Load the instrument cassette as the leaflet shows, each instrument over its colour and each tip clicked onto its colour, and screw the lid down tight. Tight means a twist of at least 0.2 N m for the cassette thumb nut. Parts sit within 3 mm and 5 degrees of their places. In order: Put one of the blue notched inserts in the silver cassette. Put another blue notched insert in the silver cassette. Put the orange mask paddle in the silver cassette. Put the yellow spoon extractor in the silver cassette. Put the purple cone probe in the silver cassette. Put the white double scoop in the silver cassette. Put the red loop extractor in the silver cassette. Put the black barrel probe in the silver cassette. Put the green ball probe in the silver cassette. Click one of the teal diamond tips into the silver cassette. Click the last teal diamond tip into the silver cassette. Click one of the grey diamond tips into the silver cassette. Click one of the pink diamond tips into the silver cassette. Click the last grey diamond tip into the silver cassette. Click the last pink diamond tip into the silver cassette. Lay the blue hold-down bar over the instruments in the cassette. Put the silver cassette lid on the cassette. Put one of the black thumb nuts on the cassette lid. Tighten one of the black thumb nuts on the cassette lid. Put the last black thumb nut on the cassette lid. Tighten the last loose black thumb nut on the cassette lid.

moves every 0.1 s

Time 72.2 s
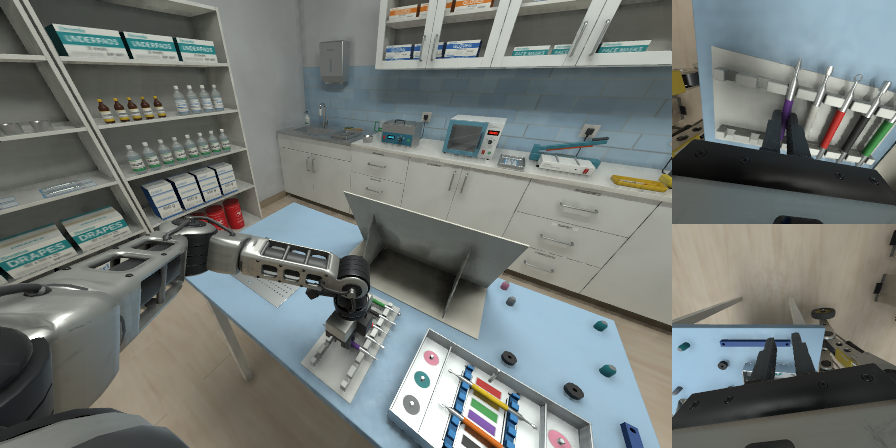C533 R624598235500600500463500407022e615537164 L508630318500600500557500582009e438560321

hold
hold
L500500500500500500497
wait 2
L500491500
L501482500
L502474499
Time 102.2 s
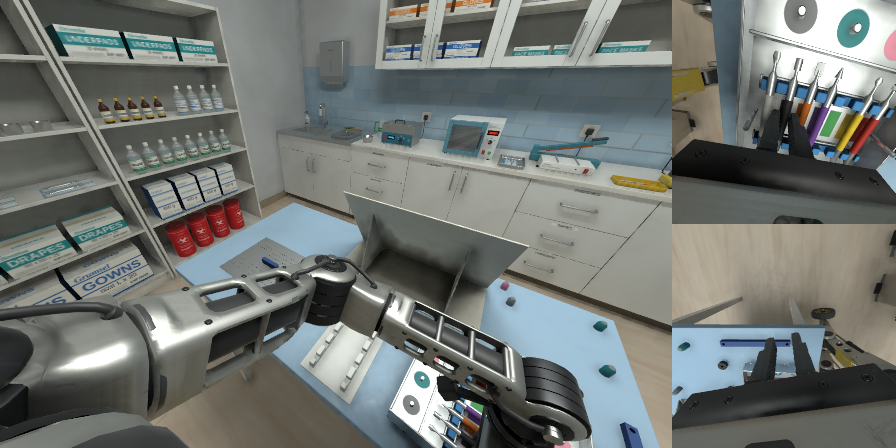C533 R624599235500600500463500407022e615537164 L560631273500600500563500578014e496566304

L500489500
L499479502500500500510
L498471505
L495470511
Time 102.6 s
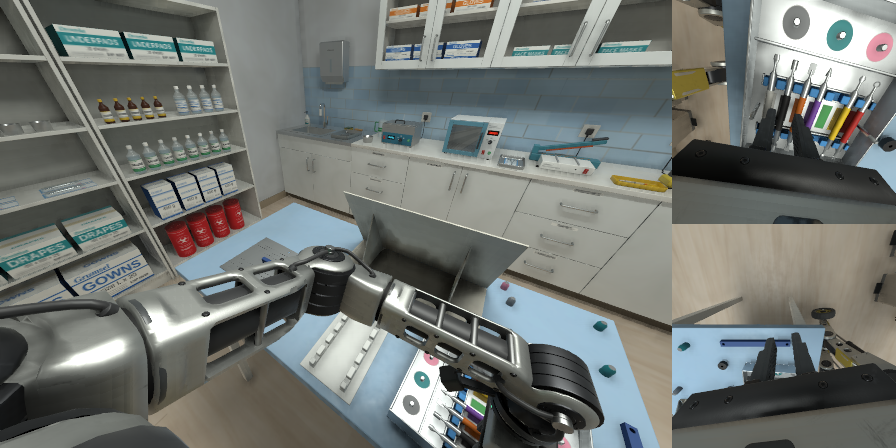C533 R624599235500600500463500407022e615537164 L560622274500600500563500578024e495562307

L490478522
L484488535500499501500
L478496548500498501500
L474499556500498500500
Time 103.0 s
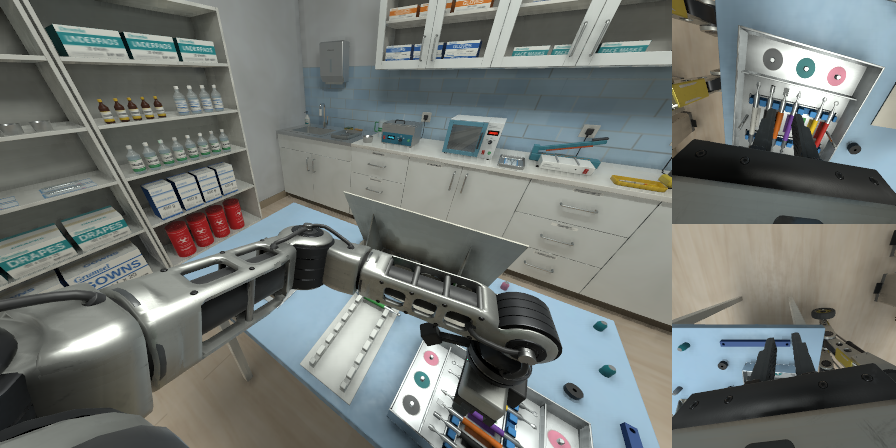C533 R624599235500600500463500407022e615537164 L553616289499600500562500579024e486558315

L473500559
L473500559500499500500
L473500560500498500500
L473500560500498500500
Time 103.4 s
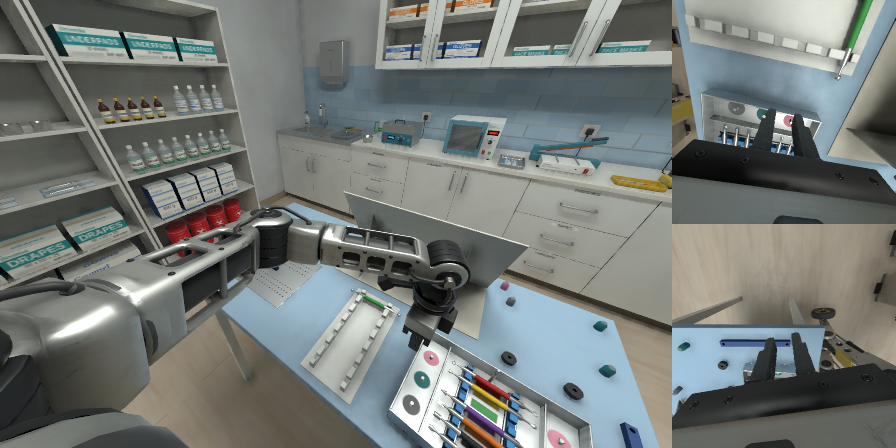C533 R624599235500600500463500407022e615537164 L541616315500600500560500580024e470555322

L473501559500498500500
L475503555
L478505547500499501500
L482508537
